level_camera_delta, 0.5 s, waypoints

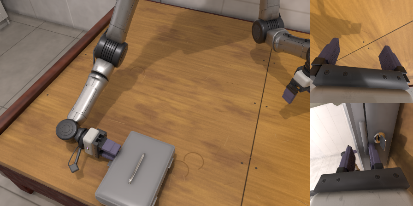R -133 730 409, 91 14 -38, -13 99 4, 34. L 513 658 603, 0 100 0, -93 0 -37, 94. Camera 803, 0 76 65, 100 0 0

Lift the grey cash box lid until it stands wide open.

R500492500500500500499 L500500500
